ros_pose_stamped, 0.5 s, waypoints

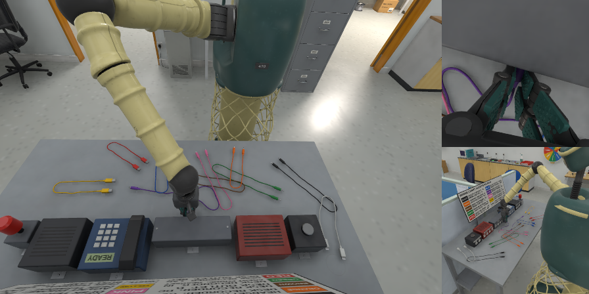R 728 -302 863, 0 0 -100, 1 -100 0, 11. Base. Camera 1024 -234 1593, -64 7 -77, 3 100 6
pose: {position: {x: 0.7277, y: -0.3020, z: 0.8627}, orientation: {x: 1.000, y: 0.005, z: -0.001, w: 0.001}}
gripper: {position: 0.0109}
base: {forward: 0.0000, left: 0.0000, turn_left: 0.000}

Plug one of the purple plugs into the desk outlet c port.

pose: {position: {x: 0.7338, y: -0.3002, z: 0.8607}, orientation: {x: 1.000, y: 0.003, z: -0.001, w: 0.000}}
gripper: {position: 0.0000}
